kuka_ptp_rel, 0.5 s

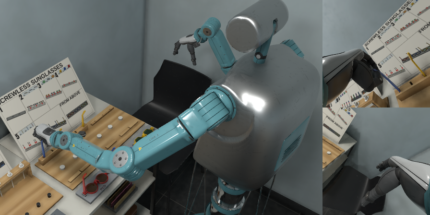R joints 35 10 -12 119 9 -112 16, 485 -201 309, 0 0 -100, 100 0 0, 96, tips 15 -12 123, 21 106 124, 4 106 125. L joints 32 47 -34 61 13 -14 47, 618 504 151, 49 9 -87, -85 -19 -49, 0, tips 18 -35 106, 20 -53 108, 6 -44 68. Torso joints 426. Base. Camera -411 990 1264, 49 -58 -65, -72 -69 7

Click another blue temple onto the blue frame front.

L: PTP_REL {A1 -0.17, A2 1.52, A3 0.04, A4 2.94, A5 0.97, A6 -2.04, A7 0.14}
L: SET_middle({middle_x 0.0, middle_y 0.0, middle_z -3.3})
